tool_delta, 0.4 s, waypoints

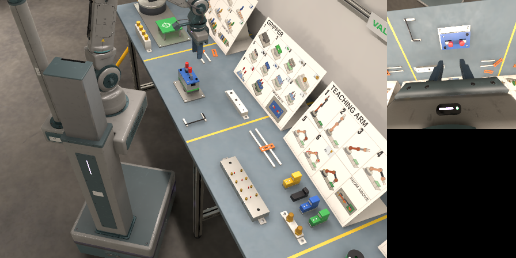R 16 945 1294, 0 100 1, -38 -1 92, 40. Base. Camera 1160, 0 74 67, 100 0 0

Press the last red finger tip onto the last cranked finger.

done
